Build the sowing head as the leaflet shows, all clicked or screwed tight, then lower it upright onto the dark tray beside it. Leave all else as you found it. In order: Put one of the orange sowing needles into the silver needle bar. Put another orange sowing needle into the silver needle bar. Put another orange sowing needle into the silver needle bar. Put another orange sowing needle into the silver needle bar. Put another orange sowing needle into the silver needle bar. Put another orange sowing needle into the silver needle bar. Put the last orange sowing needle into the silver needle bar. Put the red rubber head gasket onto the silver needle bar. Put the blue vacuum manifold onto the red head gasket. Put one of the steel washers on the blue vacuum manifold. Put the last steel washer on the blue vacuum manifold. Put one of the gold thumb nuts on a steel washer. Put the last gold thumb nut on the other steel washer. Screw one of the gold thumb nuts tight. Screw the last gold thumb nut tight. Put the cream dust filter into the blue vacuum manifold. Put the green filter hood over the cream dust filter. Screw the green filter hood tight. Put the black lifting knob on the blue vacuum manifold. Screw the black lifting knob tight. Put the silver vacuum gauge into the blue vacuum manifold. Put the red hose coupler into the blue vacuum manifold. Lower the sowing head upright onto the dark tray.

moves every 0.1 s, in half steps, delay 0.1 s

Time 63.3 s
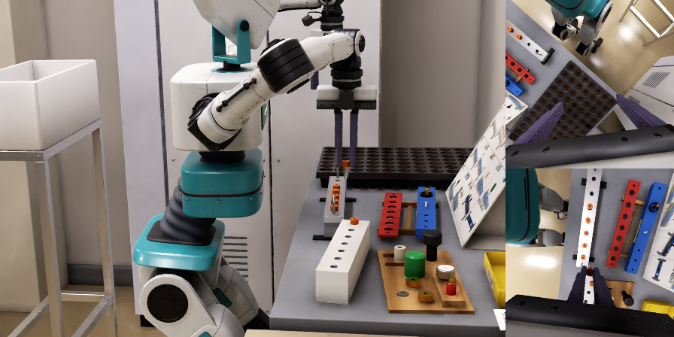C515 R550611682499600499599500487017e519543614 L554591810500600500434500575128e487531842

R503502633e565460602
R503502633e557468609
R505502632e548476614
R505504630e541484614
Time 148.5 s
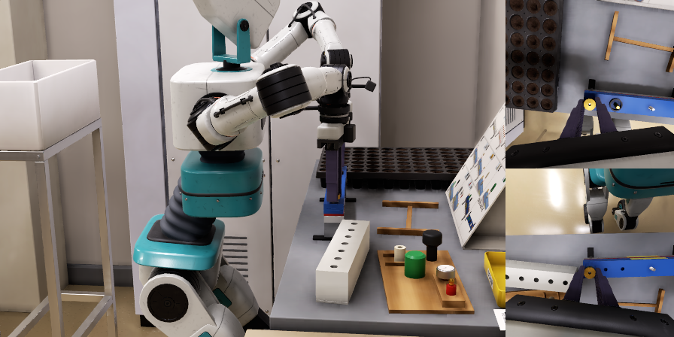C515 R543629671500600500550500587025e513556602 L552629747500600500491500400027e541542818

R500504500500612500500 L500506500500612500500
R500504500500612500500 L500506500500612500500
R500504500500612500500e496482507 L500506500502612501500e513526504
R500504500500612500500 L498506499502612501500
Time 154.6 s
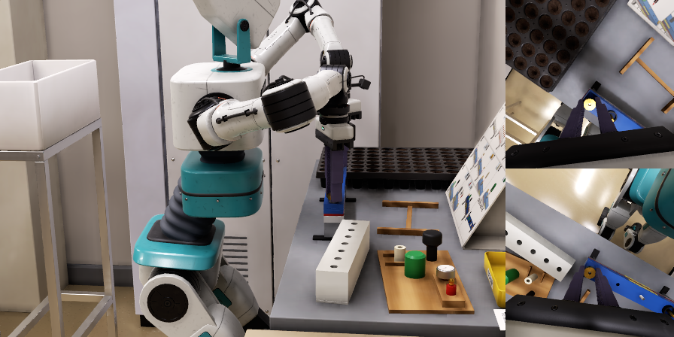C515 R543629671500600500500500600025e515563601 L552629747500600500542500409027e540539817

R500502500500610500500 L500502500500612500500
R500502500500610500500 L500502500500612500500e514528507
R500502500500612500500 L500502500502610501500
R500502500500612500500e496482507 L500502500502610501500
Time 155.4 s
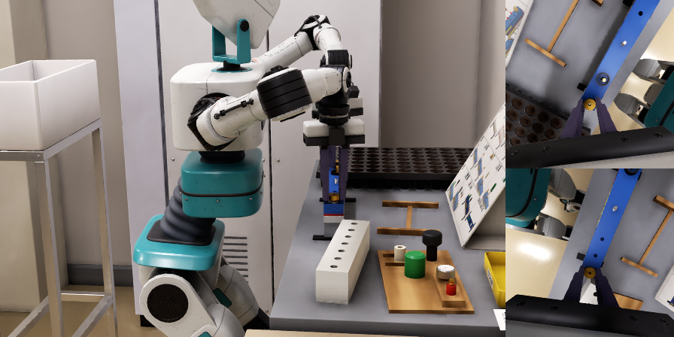C515 R543629671500600500599500488025e513557602 L552630747500600500405500470027e546552821

R500502500500612500500 L498502499500610500500
R500502500500612500500e496484507 L498502499500610500500
R500502500500610500500 L498502499502612501500
R500502500500610500500 L498502499502612501500e509520500
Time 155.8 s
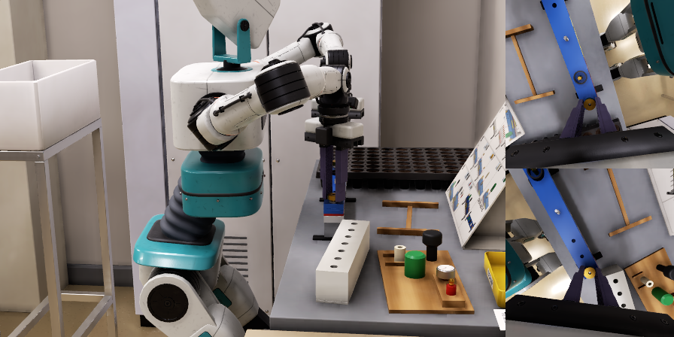C515 R543629671500600500557500418025e512553603 L552630747500600500414500551027e548557821

R500502500500612500500e494480508 L498502499500612500500
R500502500500612500500 L498502499499612502500
R500502500500610500500 L498502499501610503500e509522500
R500502500500610500500 L498502499502610501500
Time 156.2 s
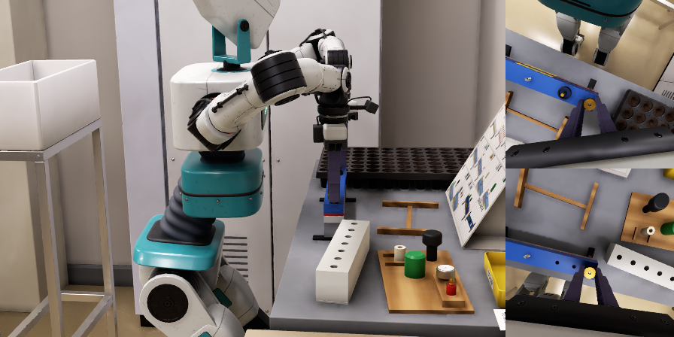C515 R543629671500600500476500403025e511550604 L552630747500600500481500598027e550562822

R500502500500612500500e493478510 L497502501500612500500e505516498
R500502500500612500500 L497502501500612500500
R500502500500610500500 L497502501502610501500
R500502500500602500511e493478510 L497502501502602501510
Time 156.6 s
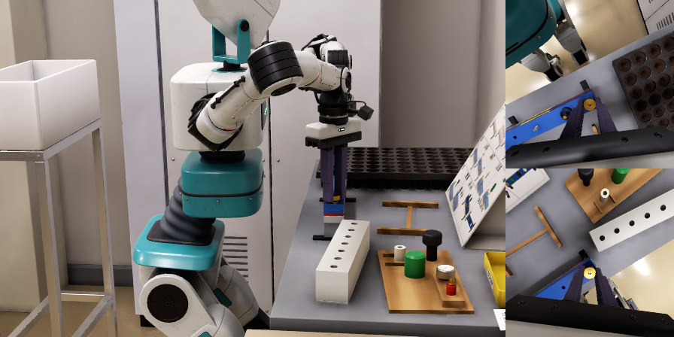C515 R543629671500600500411500454025e509545606 L552630747500600500561500579027e551566822

R500502500500564500500 L497502501502564501500
R500502500500522500500 L499502502500524500500
hold
hold
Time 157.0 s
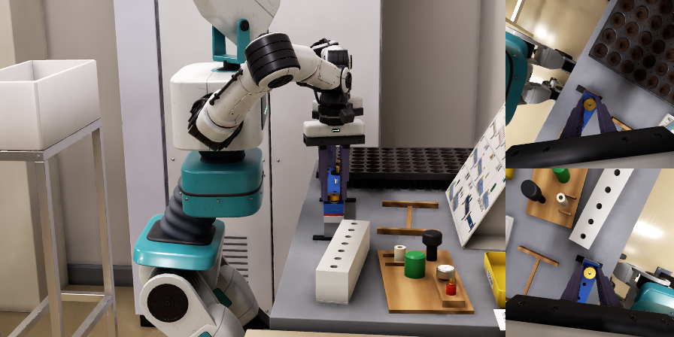C515 R543630671500600500400500491036e509543607 L552630747500600500587500549037e552568822

hold
R500500500500492500500 L501500498502490501500
R500500500500454500500 L501500498502452501500e498486499
R500500500500412500500 L500500500500412500500
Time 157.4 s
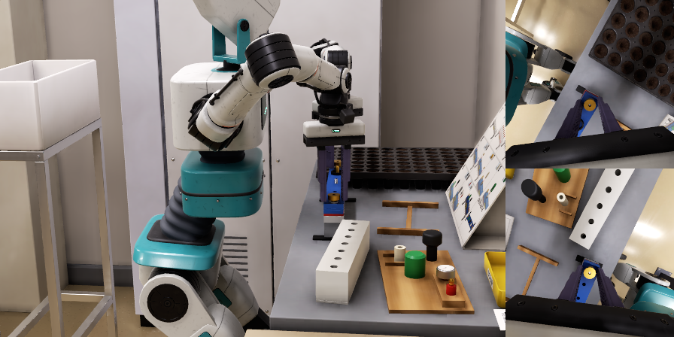C515 R543630671500600500401500484036e509544607 L552630747500600501583500556037e551567821

R500500500500392500500 L498498499500392500500
R500500500500388500500e506518492 L500500500500390500500e493478501
R500500500500390500500 L500500500500390500500
R500500500500390500500 L500500500500388500500
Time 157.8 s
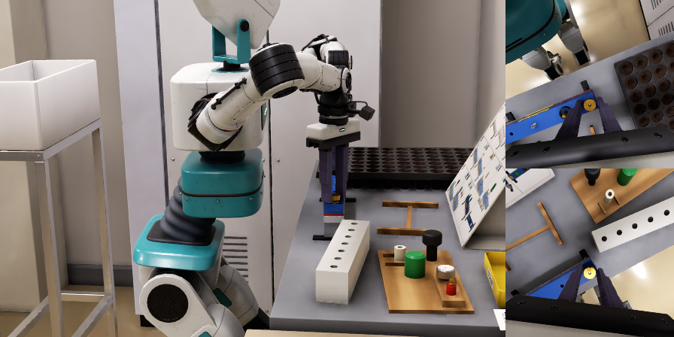C515 R543630671500600499443500417036e511549605 L552630747500600501517499598037e550562821

R500500500502388501500e505518494 L500500500500388500500e493478501
R500500500500388500500 L500500500500390500500
R500500500500390500500 L498500499501390498500
R500502500500390500500e504518496 L500500500500390500500e492478498
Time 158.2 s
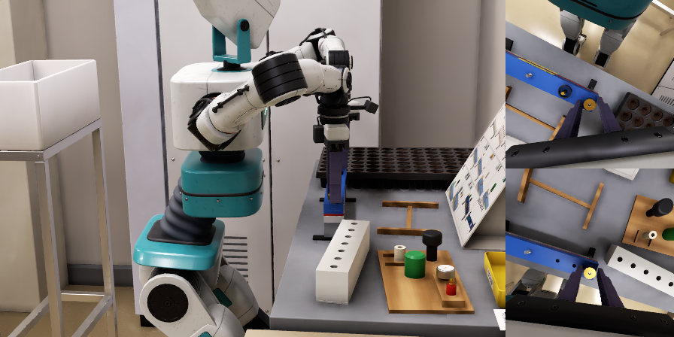C515 R543630671500600499525499403036e512553603 L552630747500600501437499578037e549558821

R502500501502390501500 L500498500498390499500
R500500500500390500500 L500500500500388500500
R500500500500390500500e504512497 L500500500500388500500e491476496
R500500500500388500500 L500500500500390500500
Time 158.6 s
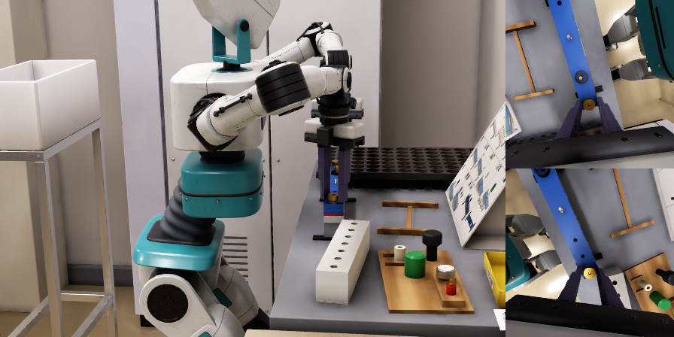C515 R543630671500600500589500454036e513556602 L552630747500600500400500505037e547553821

R500500500500388500500 L500500500500390500500
R500502500500390500500e504512497 L500500500500390500500e487472494
R500500500500390500500 L500500500501390498500
R498500499500390500500 L500500500501390498500
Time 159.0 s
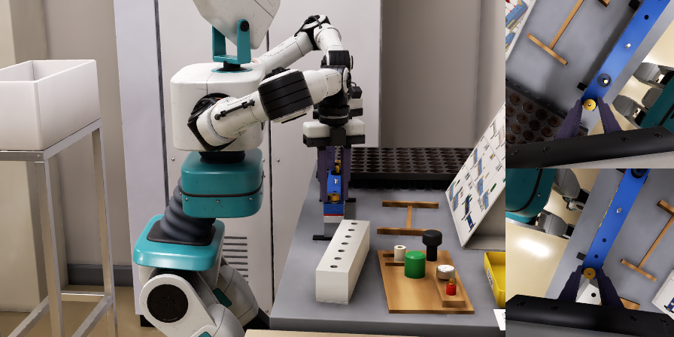C515 R543630671500600500593500536036e514559602 L552630747500600500430500429037e544547819

R500500500499390502500e507512499 L500500500500388500500
R502500501499388502500 L500500500500388500500e484468492
R500500500500388500500 L500500500500390500500
R500500500500390500500e503512495 L500500500501390498500
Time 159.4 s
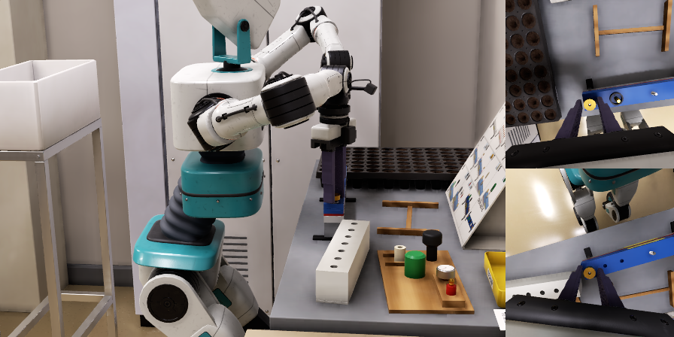C515 R543630671500600500535500594036e516562601 L552630747500600500508500400037e541541818

R500500500500390500500 L500500500501390498500
R500500500500390500500e503508499 L500498500500390500500e479466485
R500500500500390500500 L500500500500390500500
R500500500500396500464 L500500500500396500463
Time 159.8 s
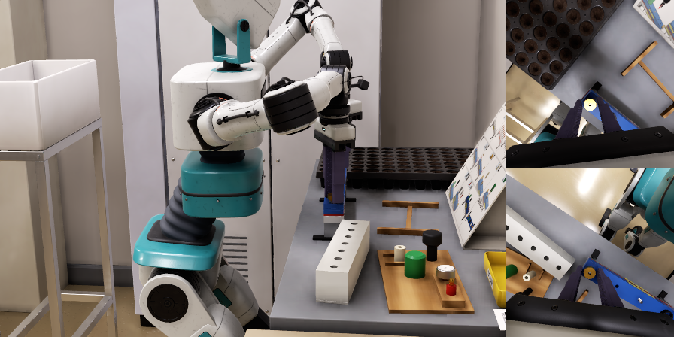C515 R543630671500600500454500589036e516565601 L552630747500600500579500439037e537534814

R500502500500436500500 L500500500500436500500
R501500498500478500500 L500500500500478500500
L500500500
hold
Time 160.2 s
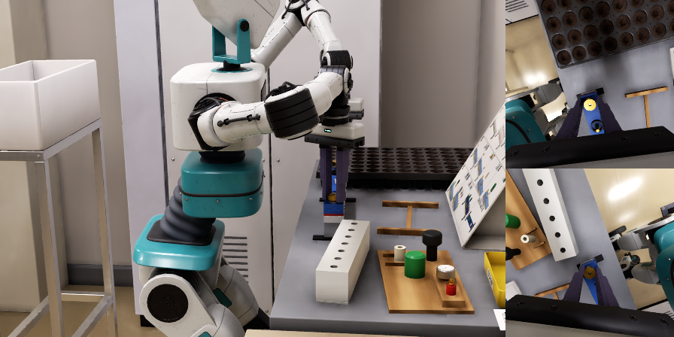C515 R543630671500600500423500564026e517566601 L552630747500600500597500475033e535531813

hold
hold
hold
R500500500500548500500e496488500 L500500500500548500500
R500500500500594500500 L500500500500594500500
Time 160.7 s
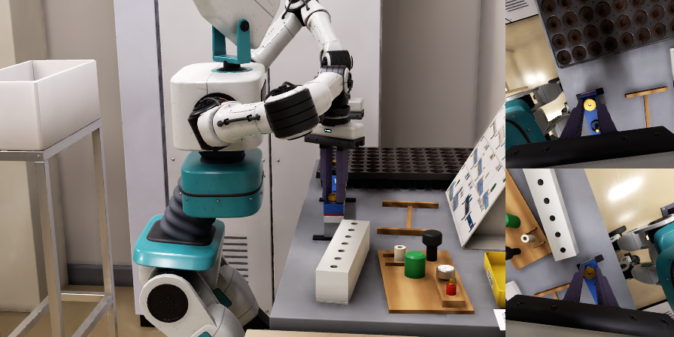C515 R543630671500600500433500574025e517565601 L552630747500600500592500461027e536533813

R500500500500610500500 L500500500500610500500
R500500500500612500500e496486503 L500500500500610500500e517530515
R500500500500612500500 L500500500500610500500
R500500500500610500500 L500500500500610500500
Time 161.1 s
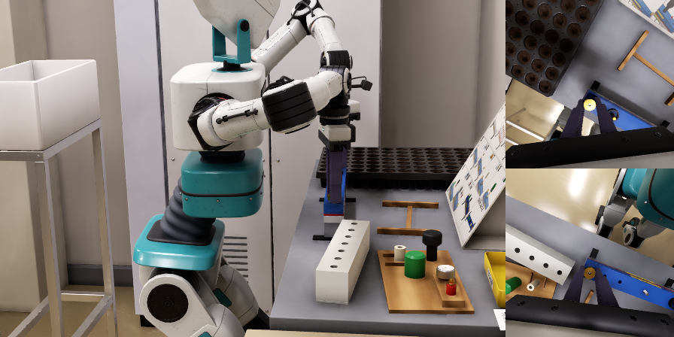C515 R543630671500600500511500599025e515563601 L552630747500600500532500405027e540540817

R500500500500610500500e495486502 L500500500500612500500
R500500500500612500500 L500500500500612500500
R500500500500612500500 L500500500500610500500e513526506
R500500500500610500500 L500500500502610501500
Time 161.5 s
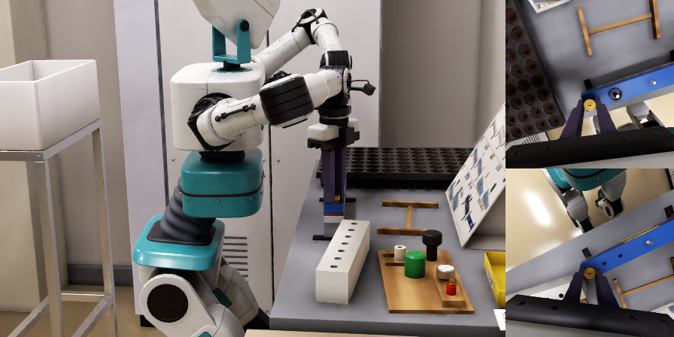C515 R543630671500600500582500558025e514560601 L552630747500600500450500413027e544546820

R500500500500610500500e496482507 L500500500502610501500
R500500500500610500500 L500500500500612500500
R500500500500612500500 L500500500500612500500e509522504
R500500500500612500500 L500500500500610500500
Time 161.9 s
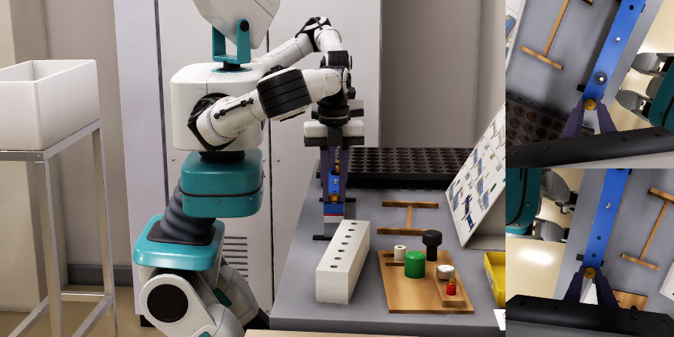C515 R543630671500600500597500478025e513557602 L552630747500600500402500480027e546552821

R500500500500610500500e496482507 L500500500500610500500
R500500500500610500500 L500500500500610500500
R500500500500612500500 L500500500500612500500e508520502
R500500500500612500500 L500500500500612500500
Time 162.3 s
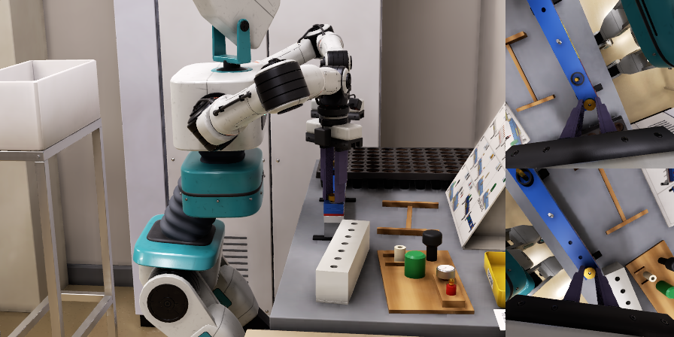C515 R543630671500600500548500412025e512554603 L552630747500600500420500560027e548557821

R500500500500610500500e493480505 L500500500502610501500
R500500500500610500500 L500500500502610501500
R500500500500612500500 L500500500500612500500e506518496
R500500500500612500500 L500500500500612500500
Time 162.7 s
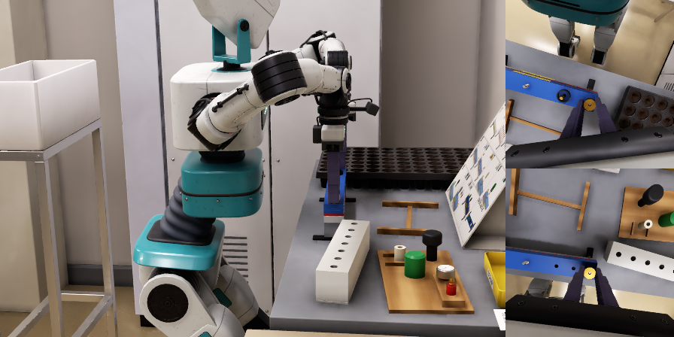C515 R543630671500600500466500406025e511550604 L552630747500600500492500600027e550562822

R500500500500610500500e493478510 L500500500502610501500
R500500500500610500500 L500500500502610501500
R500500500500610500500 L500500500500610500500e505516498
R500500500500604500511 L500500500500604500510
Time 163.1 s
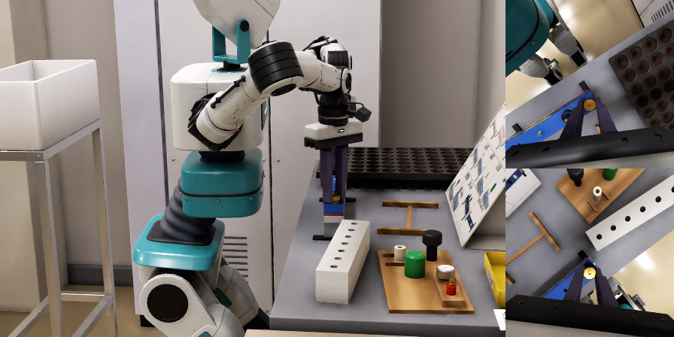C515 R543630671500600500407500463025e510545606 L552630747500600500569500573027e551566822

R500500500500564500500 L500500500500564500500
R500500500500522500500 L500500500500522500500
hold
hold
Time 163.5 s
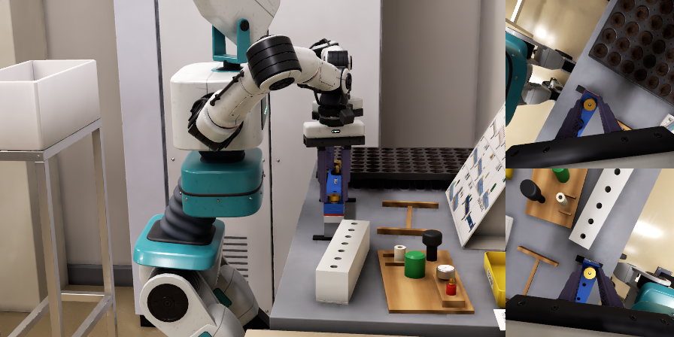C515 R543630671500600500400500491036e509544607 L552630747500600500587500550037e552568822

hold
R500500500500492500500 L500500500500492500500
R500500500500452500500 L500500500500452500500
R500500500500410500500e505514494 L500500500500410500500e494480499
R500500500500392500500 L500500500500392500500
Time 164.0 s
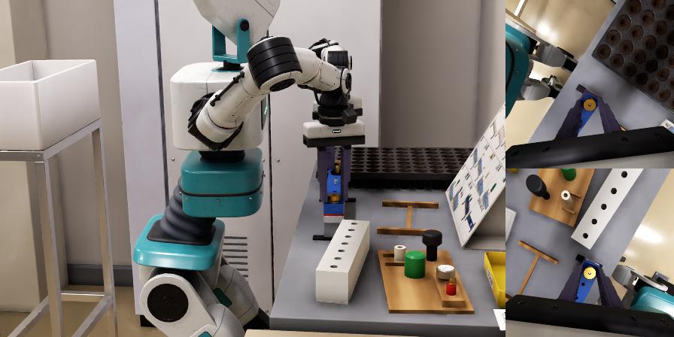C515 R543630671500600500406500466036e510546606 L552630747500600500571500570037e551566822

R500500500500388500500 L499500502500388500500
R500500500500388500500e506520492 L500500500500388500500e494480499
R501500498500388500500 L500500500500388500500
R500500500500388500500e505516494 L498500499500388500500
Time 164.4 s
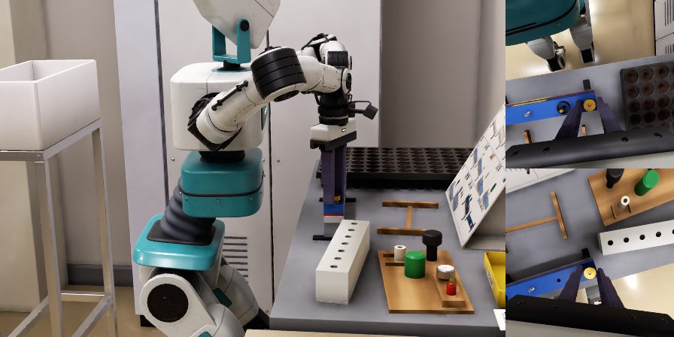C515 R543630671500600500463500407036e511550604 L552630747500600501495499600037e550562822

R500500500500388500500 L500500500500388500500
R500500500500388500500 L500500500500388500500e491476500
R500500500500388500500 L501498498498388499500
R500500500502388501500e504514497 L500500500500388500500
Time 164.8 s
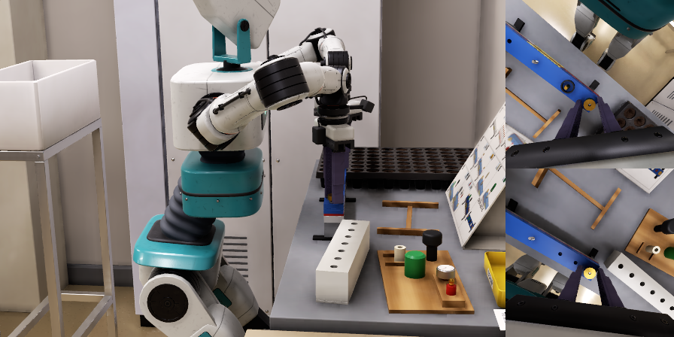C515 R543630671500600500546499411036e513555603 L552630747500600501421500561037e548557821

R500500500499386502500 L499500502500388500500
R500500500500388500500 L500500500500388500500e488472496
R500500500500388500500 L500500500500388500500
R501500498500388500500e504512497 L501500498500386500500
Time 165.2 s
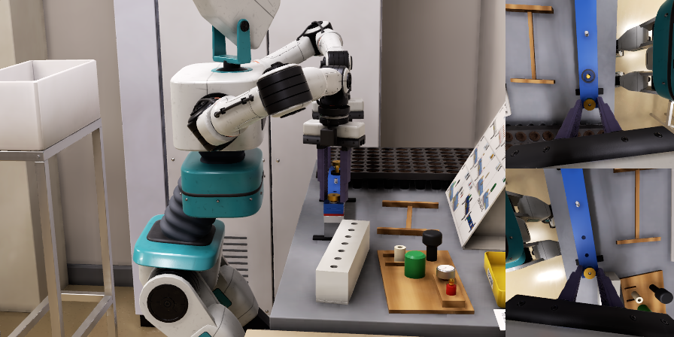C515 R543630671500600500597500477036e514558602 L552630747500600501402500481037e546551820

R500502500500388500500 L500500500500388500500
R500500500500388500500e502510496 L500500500501388498500
R500500500499388502500 L500500500501388498500
R500500500499388502500 L500500500500388500500e484468492
